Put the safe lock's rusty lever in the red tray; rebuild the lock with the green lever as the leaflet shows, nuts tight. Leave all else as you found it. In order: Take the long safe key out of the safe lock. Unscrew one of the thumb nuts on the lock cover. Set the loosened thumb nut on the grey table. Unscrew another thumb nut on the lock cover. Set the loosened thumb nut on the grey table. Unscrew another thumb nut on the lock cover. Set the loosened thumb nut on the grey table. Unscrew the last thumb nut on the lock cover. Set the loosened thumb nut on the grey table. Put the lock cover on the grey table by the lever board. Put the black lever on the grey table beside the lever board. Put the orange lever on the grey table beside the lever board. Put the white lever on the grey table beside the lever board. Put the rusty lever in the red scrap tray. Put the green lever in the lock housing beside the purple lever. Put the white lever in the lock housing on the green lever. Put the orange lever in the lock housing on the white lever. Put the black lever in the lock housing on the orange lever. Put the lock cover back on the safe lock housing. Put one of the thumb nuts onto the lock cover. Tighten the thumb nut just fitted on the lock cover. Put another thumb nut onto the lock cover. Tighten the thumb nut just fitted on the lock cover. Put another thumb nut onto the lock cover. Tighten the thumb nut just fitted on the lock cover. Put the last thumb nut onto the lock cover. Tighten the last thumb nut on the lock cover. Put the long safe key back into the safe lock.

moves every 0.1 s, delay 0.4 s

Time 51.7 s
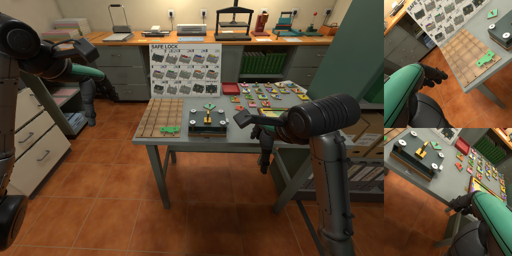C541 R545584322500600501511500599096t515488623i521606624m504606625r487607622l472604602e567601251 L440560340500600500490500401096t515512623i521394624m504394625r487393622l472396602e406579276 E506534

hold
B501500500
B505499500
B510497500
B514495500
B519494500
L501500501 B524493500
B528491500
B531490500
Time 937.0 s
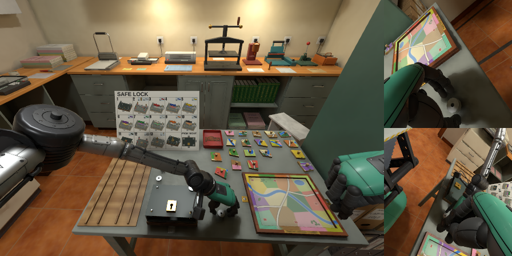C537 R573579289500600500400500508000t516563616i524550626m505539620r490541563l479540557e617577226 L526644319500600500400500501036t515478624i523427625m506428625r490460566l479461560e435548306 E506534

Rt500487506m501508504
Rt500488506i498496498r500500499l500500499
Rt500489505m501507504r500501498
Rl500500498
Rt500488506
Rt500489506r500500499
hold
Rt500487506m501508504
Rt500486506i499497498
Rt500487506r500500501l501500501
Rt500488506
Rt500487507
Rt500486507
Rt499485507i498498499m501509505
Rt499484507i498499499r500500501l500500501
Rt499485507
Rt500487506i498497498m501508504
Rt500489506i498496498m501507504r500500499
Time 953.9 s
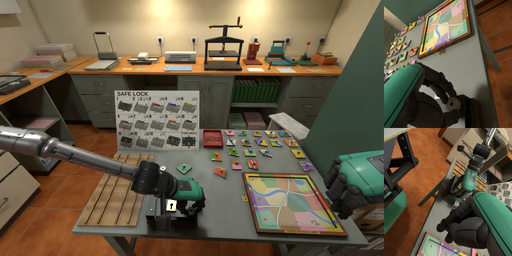C537 R573579289500600500400500508000t516563616i525550626m505539620r490541564l478540557e618577226 L499628314500600501404500471017t516470624i524438625m506440625r490457556l478458551e409529297 E506534

L500501500500509501500e491513499
L501500499499510500500e481524497
L500500499499510500500e483524497
L500501499499510500500e486523497
L501501499499509500500e488520497
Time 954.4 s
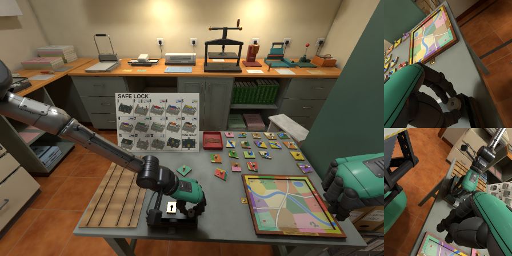C537 R573581289500600500400500508000t516563616i525550626m505539620r490541564l478540557e617578226 L499630315500600501400500491016t517471624i524438625m506441625r490457556l478458551e417523301 E506534

L500500499500509500500
L500501499500513500500i499505498m499503499
L500501500500524500500
L500500499499533500500e506525504
L500500499499537500500e516519508
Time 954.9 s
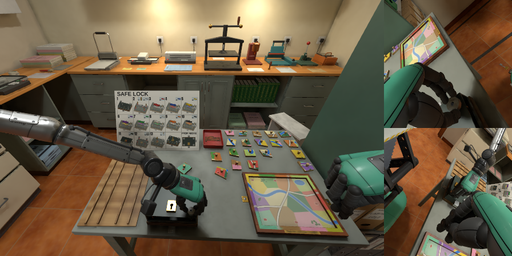C537 R573579289500600500400500508000t516563616i525550626m505539620r490541564l478540557e617577225 L499629314500600501400500508016t517471624i524438625m506441625r490457556l478458551e411532298 E506534

L501501499500538501500e523514510
L500501499500538501500e527511510
Rt499485507 L500501499500538500500e529508511
L500501499500537500500e531506510
L500501499500537501500e532505509
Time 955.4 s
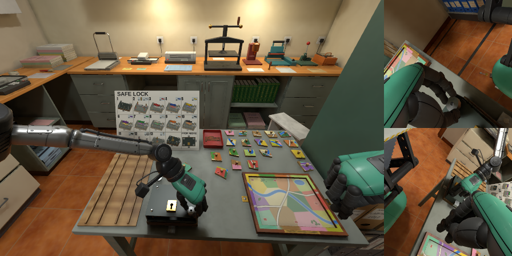C537 R573579289500600500400500508000t516563616i525550626m505539620r490541564l478540557e618577225 L499629314500600501417500556016t517470624i524437625m505440625r490457556l478458551e415542300 E506534

Rt499484507 L500500499500538501500e533502508
L500501499500537501500t499489497e533502507
L500500500500537501500e532500505
L500500500501537501500e530499503
L500501500501538501500e528498502
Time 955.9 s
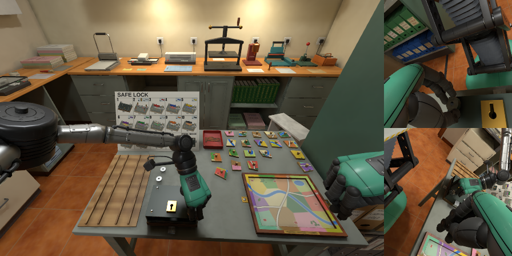C537 R573579289500600500400500508000t516563616i525550626m505539620r490541564l478540557e617578225 L500629314501600501471500596016t516470624i524437625m505440625r490457556l478458551e431545306 E506534

L499501500501538501500e526497501
L499500500501537501500e523496500
L499500500501534501500e519495500
L500501500500528501500e515495500
L500500500500519501500t499494498i499504499m500502499
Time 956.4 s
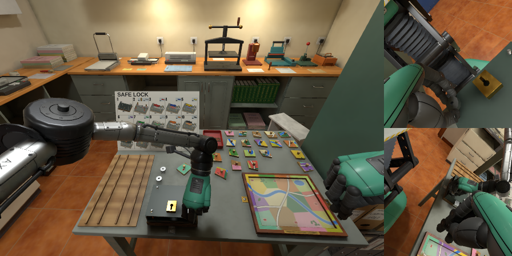C537 R573579289500600500400500508000t516563616i525550626m505539620r490541564l478540557e618577226 L500629313501600500538499593016t516470624i524437625m505440625r490457556l478458551e445544307 E506534

L500500500t500499500i500501500m500501500
Rt499485507 L499500500501502500500t500501500i500499500m500499500
Lt500502500i500499500m500498500
L500500500500500500500t500502500i500498500m500497500
Rt499484507 Lt500502500i500497500m500497500
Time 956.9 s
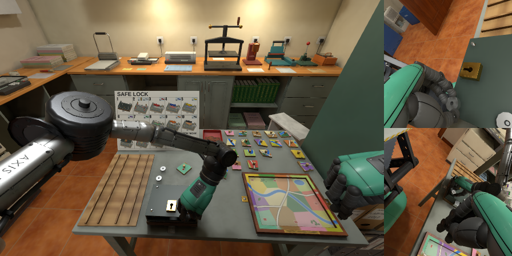C537 R573579289500600500400500508000t516563616i525550626m505539620r490541564l478540557e617577226 L500629313500600500577500564017t516470624i524436625m505440625r490457556l478458551e452542307 E506534

L500500500t500506500i500493500m500491500r500502502l500501502
Li500495500r500501504l500501503
Lm501494500r500502507l501502505
Ll500501503
Lr500500504l501502503
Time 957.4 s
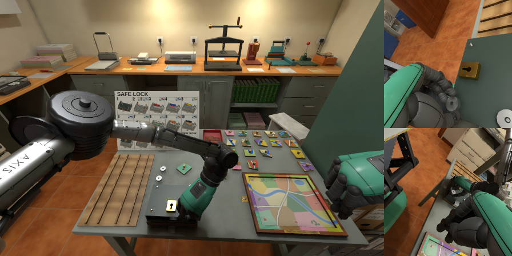C537 R573579289500600500400500508000t516563616i525550626m505539620r490541564l478540557e617577226 L500629313501600500577499564023t516473624i524433625m505436625r490457556l478458551e452542307 E506534

Lt499500500r500500502l501502503
Li499500500r500500502l501501503
Lr500500502
Lr500500502
Lr500501501
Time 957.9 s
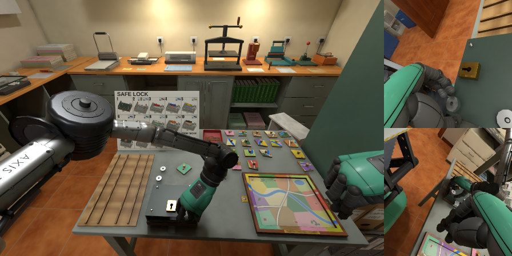C537 R573579289500600500400500508000t516563616i525550626m505539620r490541564l478540557e617577226 L500629313501600500577499564034t516478624i524429625m506429625r490459563l479461557e452542307 E506534

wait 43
L500500500500492500500
L500500500500483500500
L500500500500469500500
L500499500500458500500e478505500
L499499500500453500500e471502499
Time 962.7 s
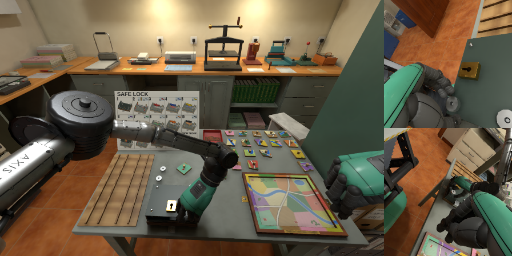C537 R573579289500600500400500508000t516563616i525550626m505540620r490541564l478540557e617577226 L500629313500600501574499567034t515478624i523429625m506429625r490460566l479461559e451542307 E506534

L499499500500452499500e466502498
L499500500500451499500e462502496
L500500500500451499500e459500493
L500500500500452499500e458498491
L500499500500452499500e458496489
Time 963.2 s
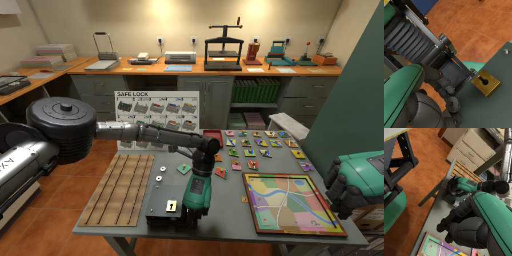C537 R573579289500600500400500508000t516563616i525550626m505540620r490541564l478540557e617577225 L500629313500600501512499599034t515478624i523429625m506429625r490460566l479461559e439545307 E506534

L499499500500451499500e460493486
L499499500500451499500e463489485
L500499500500451499500e470483487
L500501498500454499500e480478491
L501498499501468498500
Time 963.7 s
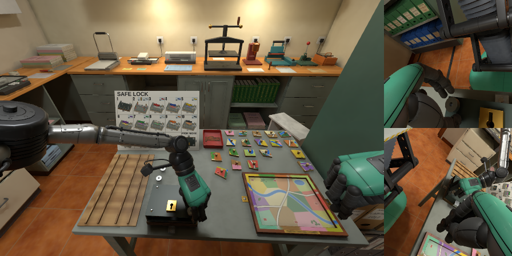C537 R573579289500600500400500508000t516563616i525550626m505540620r490541564l478540557e617577225 L499629313499600501430499572034t515478624i523429625m506429625r490460566l479461559e418543302 E506534

L501498499500484499500
L500500499500491500500
L500500500500493500500
L500500500500493500500
L500500500500493500500
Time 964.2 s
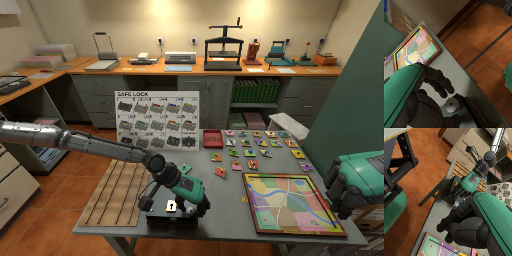C537 R573579289500600500400500508000t516563616i525550626m505540620r490541564l478540557e617577226 L499629314500600500401500514034t515478624i523429625m506429625r490460566l479461559e410534298 E506534

L500500500501492500500
L500500500501492500500
L500500500500492500500
L500499501500493500500e517480503
Re499501501 L499499499500493500500e511487501
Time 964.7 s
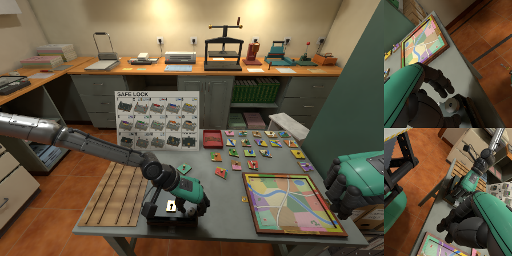C537 R573579289500600500400500508000t516563616i525550626m505540620r490541564l478540557e618577226 L499629314500600500400500500034t515478624i523429625m506429625r490460566l479461559e413528299 E506534

L499500498499493501500e501497500
L501500498499489500500e477522496
L501500499500481500500e459548488
Re501499500 L498501501501473500500e457556483
L498499503501469500500
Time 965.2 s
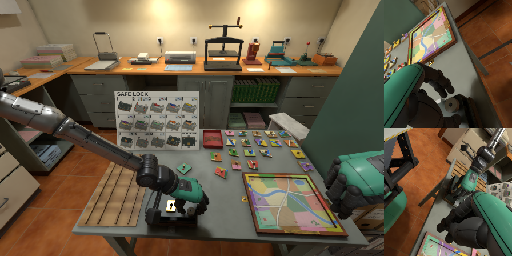C537 R573579289500600500400500508000t516563616i525550626m505540620r490541564l478540557e617578226 L499629313500600500401500487034t515478624i523429625m506429625r490460566l479461559e418520300 E506534

L499499502501463500500
L500500500501456500500e498538495
L501499500501452500500e512532503
L501499500501451500500e523528509
L501499500500451500500e531527512
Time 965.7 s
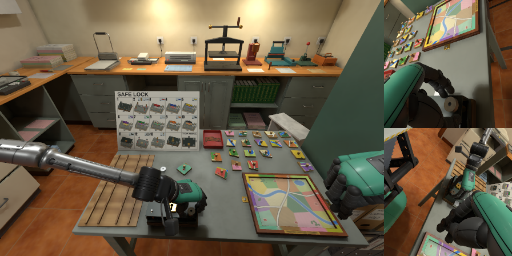C537 R573579289500600500400500508000t516563616i525550626m505540620r490541564l478540557e618577225 L499630313499600499419499442034t515478624i523429625m506429625r490460566l479461559e403544293 E506534

L501500499500452500500e537527512
L501501498500452501500e542523512
L501500499500452501500e543521509
L501500499500452501500e541524505
L501501498499453501500t500498500i500501500m500502500e538520502
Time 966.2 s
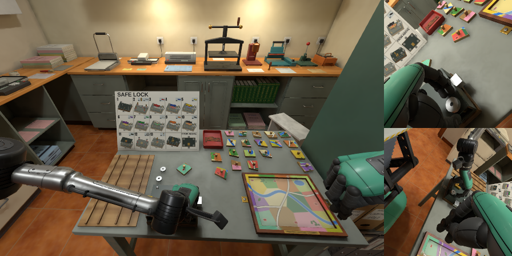C537 R573579289500600500400500508000t516563616i525550626m505540620r490541564l478540557e618577226 L498629313501600500494500400034t515478624i523429625m506429625r490460566l479461559e414559297 E506534

L501501499499463501500t501495500e531508504
L501500500499476501500t500499500m500501500e521498505
L500500500500488501500e511498503
hold
hold
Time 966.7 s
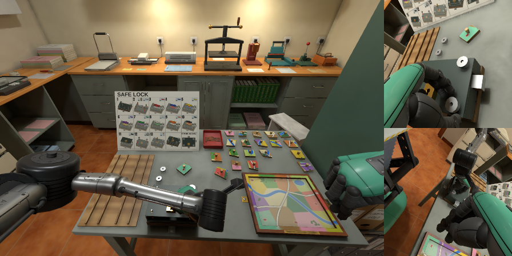C537 R573579289500600500400500508000t516563616i525550626m505540620r490541564l478540557e617577225 L499629313501600500569499427031t515476624i523430625m506430625r490460566l479461559e432569299 E506534

Lt500497500i500502500m500502500
Lt500495500i500504500m500505500
hold
Lt500496500i500504500m500505500
Lt500501500i500504500m500505500
Lt500501500i500504500m500505500
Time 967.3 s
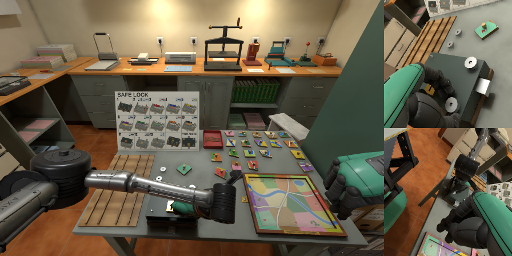C537 R573579289500600500400500508000t516563616i525550626m505540620r490541564l478540557e617578225 L499629313500600501576500435029t515475624i523431625m506431625r490460566l479461559e435568300 E506534

L500500500i500504500m500502500
Li500504500m500499500
Lt500498500i501500500m500501500
Lt501494499i500501499m500503499r500500499
Lt501490498i499503499m500506498r500500497l500499498
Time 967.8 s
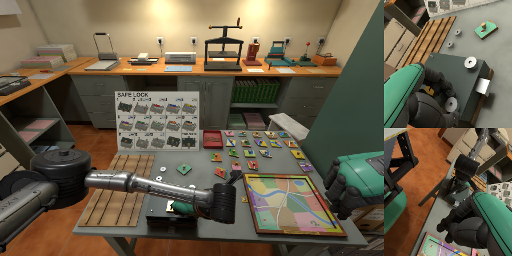C537 R573579289500600500400500508000t516563616i525550626m505540620r490541564l478540557e617578225 L499629313500600501576500435021t515474625i524438626m506438625r490460566l479461559e435568300 E506534

Lt501488497i499506498m499507497l501500497
Lr500500497l501500497
Lt501489497i499506498r500500497l501500498
L500500500500504500500r500500497l500500498
L500500500500511500500r500500497l500500498
L500500500500521500500r500499497l500500498
L501500500500530500500
L500500500500535500500r500499498l500499498e478479503
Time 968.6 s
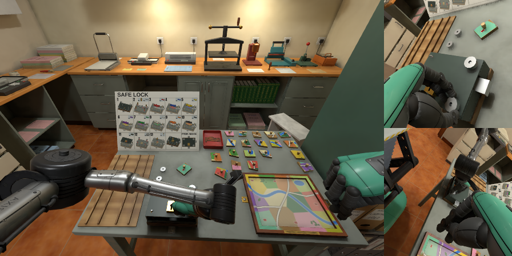C537 R573579289500600500400500508000t516563616i525550626m505540620r490541564l478540557e617577225 L499630313500600500576500435017t515471624i524438625m506439625r490460562l479461555e435568300 E506534

L500500500500537500500e475477502
L500500500500537500500e473478499
L500500500500537500500t500489497r500499499l500499499e472480495
L500499500500537500500e471480493
L500499499500537500500e472481491
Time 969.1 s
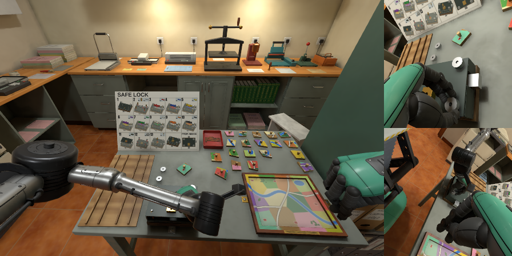C537 R573579289500600500400500508000t516563616i525550626m505540620r490541564l478540557e618578226 L499630313500600500537500407017t515471624i523438625m505439625r490459558l479460552e425559301 E506534

L500500499500536500500t499489497r500499499l500499499e474481490
L500500500499536500500e476480490
L500499500499537499500e480480491
L500500500500537499500e486478494
L500500499500537500500e494476498
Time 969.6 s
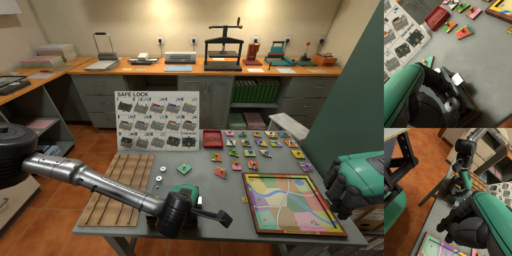C537 R573579289500600500400500508000t516563616i525550626m505540620r490541564l478540557e617577225 L499629313499600501470500405017t515471624i523438625m505439625r490458557l478459551e411549298 E506534

L500500499499537500500e503471502
L500501500499531500500
L500500500500520499500
L500500500500512500500
L500500500500509500500
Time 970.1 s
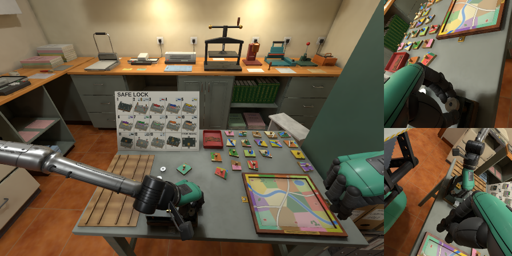C537 R573579289500600500400500508000t516563616i525550626m505540620r490541564l478540557e617577225 L499629314499600501417500444017t514471624i523438625m505439625r490458556l478458551e406536296 E506534

L500500500500508500500
L500500500500508500500
L499501500499509501500e520481505
L499501499499509501500e517486504
L500501501500509500500e515489502
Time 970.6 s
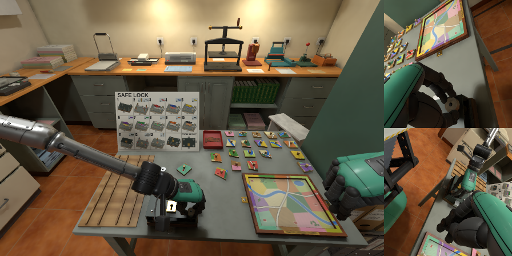C537 R573580289500600500400500508000t516563616i525550626m505540620r490541564l478540557e617578225 L499630314500600501404500473017t514471624i523438625m505440625r490458556l478458551e413526299 E506534

L499500502501509500500e495507499
L500500500501510500500e483520497
L501500499499511500500m501504499r499499500e476529495
L500500500499510500500e480529495
L499500500500510500500
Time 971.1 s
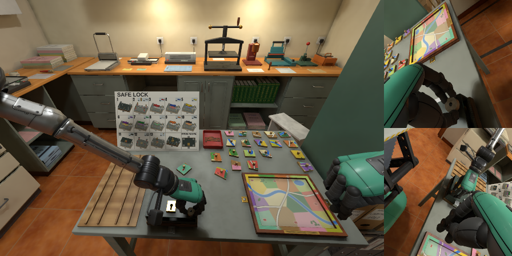C537 R573580289500600500400500508000t516563616i525550626m505540620r490541564l478540557e617578225 L499630314500600501401500488017t515471624i524438625m506440624r490458556l478458551e419521300 E506534

L500500500500510500500
L500500500500511500500
L499500500500519500500
L499500499500529500500
L500500500500535500500e512520506
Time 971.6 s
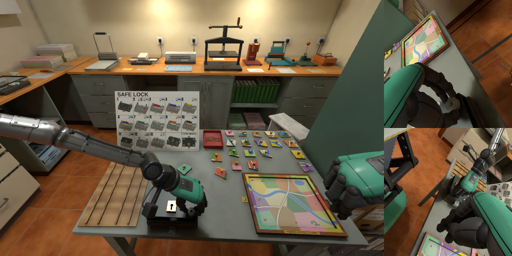C537 R573579289500600500400500508000t516563616i525550626m505540620r490541564l478540557e617577225 L499629314500600501400499507017t514471624i524438625m507440625r489457556l478458550e410533298 E506534

L500500500500537500500e520513509
L500500500500538500500e525510511
L500500500500538500500e528508511
L500500500500537500500e530506511
L500500500500537501500e532504510
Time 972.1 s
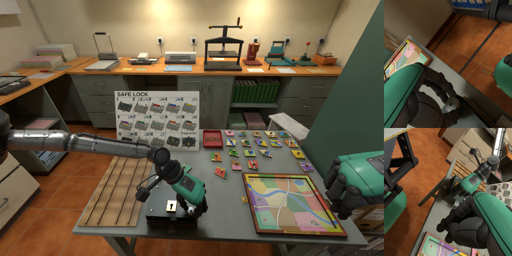C537 R573579289500600500400500508000t516563616i525550626m505540620r490541564l478540557e617577225 L499629314500600501414499550017t514471624i524438625m507439625r489457556l478458550e413543300 E506534

L500500500500537501500e533503509
L500500500501537501500e532501507
L500500501501537500500e531499505
L499500501500537500500e530499504
L500500501500537501500e529498503
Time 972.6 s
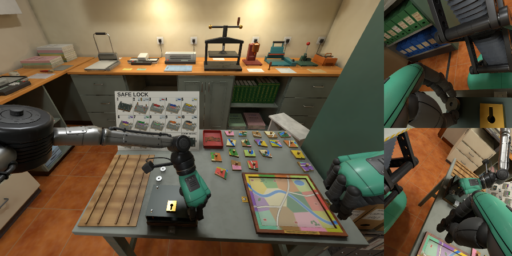C537 R573579289500600500400500508000t516563616i525550626m505540620r490541564l478540557e617577226 L500629313500600500465500594017t514471624i524438625m507439625r489457556l478458550e429546305 E506534

L500500500501537501500e526497502
L500499500501537501500e523495501
L500499501500536500500e521494500
L500500501500530500500e516494500
L500500501501523500500t501491498
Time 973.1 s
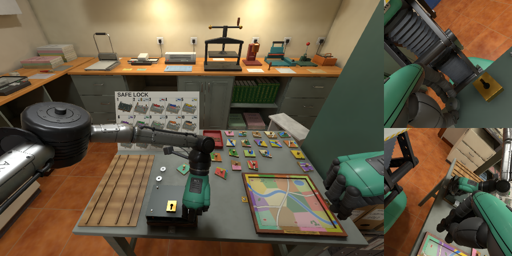C537 R573579289500600500400500508000t516563616i525550626m505540620r490541564l478540557e617577226 L500629313501600500532500595017t514470624i524438625m507439625r489457556l478458550e444546307 E506534

L500500500501514500500t501497499i500502499m500502499
Lt500501500i500499500m500499500
Lt500501500i500499500
Lt500502500i500498500m500498500
Lt500502500i500498500m500498500
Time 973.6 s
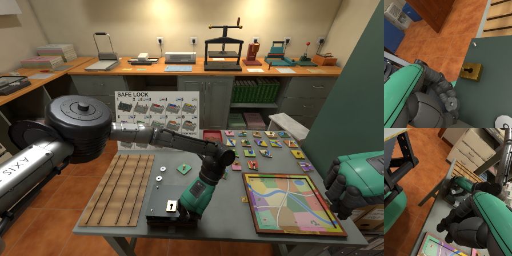C537 R573579289500600500400500508000t516563616i525550626m505540620r490541564l478540557e617577226 L499629313501600500576499565017t514470624i524438625m507439625r489457556l478458550e451543307 E506534

Lt500504500i500496500m500495500
Lt500505500i500494500m500490499r500500503l500501501
L500500500m500493500r500502506l501502505
Lt501502500r500501504l501503505
Lr500502505l501501506
hold
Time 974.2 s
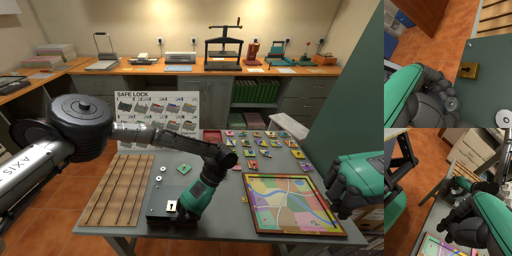C537 R573579289500600500400500508000t516563616i525550626m505540620r490541564l478540557e617577225 L499629313501600501577499563029t514476624i524432625m507432625r489457557l478458551e451543307 E506534

Lr501502503l500500503
Lr500500502
Lr500500502l500500501
hold
hold
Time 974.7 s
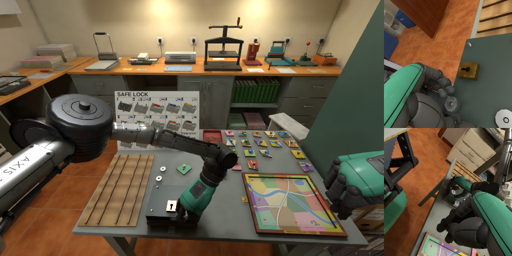C537 R573579289500600500400500508000t516563616i525550626m505540620r490541564l478540557e617577226 L499629313501600501577499563034t515478624i524429625m507428626r490460565l479461559e451543307 E506534

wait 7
L500500500500492500500
L500500500500482500500
L500500500500469500500
L499499500500459500500e479505500
L499500500500453500500e472503499
L500500500500451499500e467502498
L500500499499451499500e462502495
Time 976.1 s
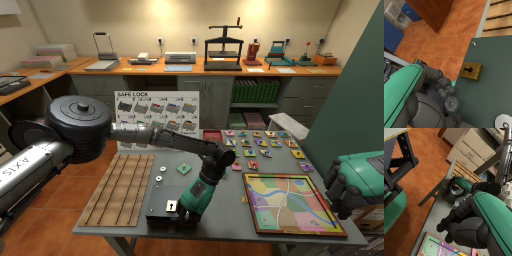C537 R573579289500600500400500508000t516563616i525550626m505540620r490541564l478540557e617577226 L500629313501600501565499576034t515478624i524429625m507428626r490460566l479461559e448545307 E506534

L499499500500452499500e459500493
L499499500500452499500e457499491
L500499500500451499500e457497488
L500499500500451499500e459494486
L499499500500451499500e463489485
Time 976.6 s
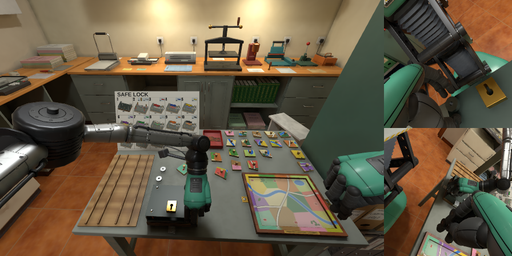C537 R573579289500600500400500508000t516563616i525550626m505540620r490541564l478540557e617578225 L500630313500600501485499599034t515478624i524429625m507428626r490460566l479461559e431546305 E506534

L499500499500452499500e469485486
L500499499500454499500e478478489
L500499498500468499500
L501499499500484499500
L500500500501491499500
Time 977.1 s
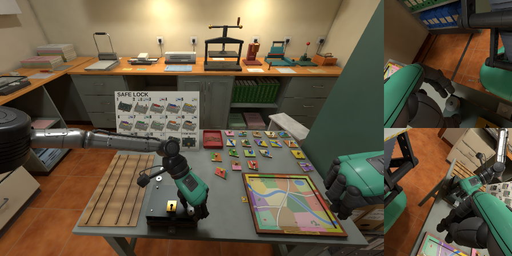C537 R573579289500600500400500508000t516563616i525550626m505540620r490541564l478540557e617577225 L499630314499600500414499551034t515478624i524429625m507428626r490460566l479461559e411542299 E506534

L500500500501492500500
L500500500500493500500
L500500499500493500500
L500500499500493500500
L500499500500493500500e511482504
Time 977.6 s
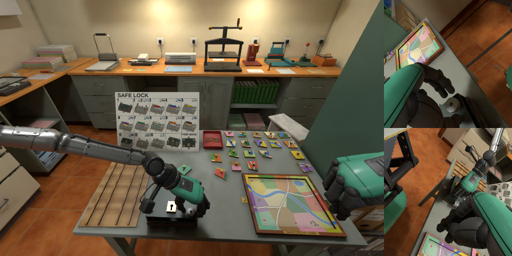C537 R573580289500600500400500508000t516563616i525550626m505540620r490541564l478540557e617578225 L499630314500600500400500510034t515478624i524429625m507428626r490460566l479461559e409535297 E506534

L501500500500493500500e516477506
L501500500501493500500e522473506
L500499499500493500500e521475504
Re500501501 L499498499499493500500e510486501
L499501498499490501500e490509498
